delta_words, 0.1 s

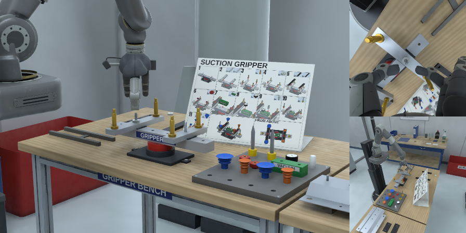R -128 407 1823, -2 100 5, -4 -6 100, 36, tips 0 -31 158, 30 123 159, 0 28 160, -30 124 157. Base. Camera 555, 0 24 97, 100 1 0

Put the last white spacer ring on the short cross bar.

R up 28 tipaway 0t500500500i500503497m500500500r500500500 B500500500
